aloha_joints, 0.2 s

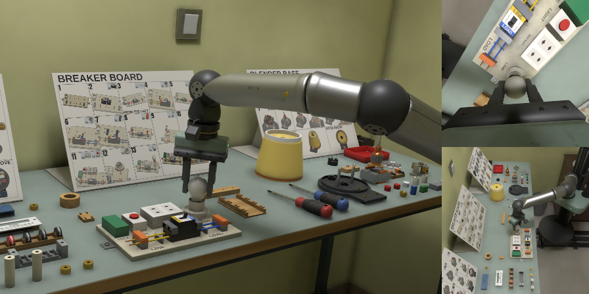R joints -23 64 -65 62 -124 -82 64, 701 -47 75, 1 1 -100, 100 -8 1, 42. Torso joints 416. Camera 601 1122 500, 5 -96 -27, -99 -7 9
[-0.408, 1.110, -1.137, 1.083, -2.166, -1.440, 1.113, 0.38, 0.416]

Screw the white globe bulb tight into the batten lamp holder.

[-0.407, 1.119, -1.134, 1.081, -2.166, -1.437, 1.117, 0.30, 0.416]
